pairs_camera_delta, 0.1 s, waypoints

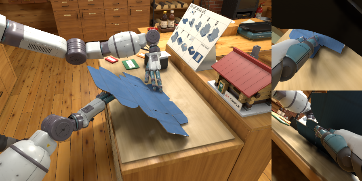R -125 116 866, 42 42 80, 56 -82 14, 38, tips 72 128 92, 38 178 119, 7 195 119. L 111 -50 1145, 12 83 54, -6 -54 84, 35, tips 72 -128 91, 37 -178 118, 6 -189 126. Base. Camera 1388, -1 -82 -57

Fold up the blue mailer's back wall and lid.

R: position x=+6 y=-1 z=+2 rotation rx=-0.4 ry=-0.4 rz=+0.8 grip=-1 thumb thumb_x=+0 thumb_y=-1 thumb_z=+0 index index_x=+0 index_y=-1 index_z=+1 middle middle_x=-2 middle_y=-5 middle_z=+7 | L: position x=-1 y=+4 z=+5 rotation rx=+2.2 ry=+0.3 rz=+0.6 grip=-5 thumb thumb_x=+0 thumb_y=-1 thumb_z=+0 index index_x=+1 index_y=+4 index_z=+6 middle middle_x=+3 middle_y=+6 middle_z=+7 | base forward=+0 left=+0 turn_left=+0.0
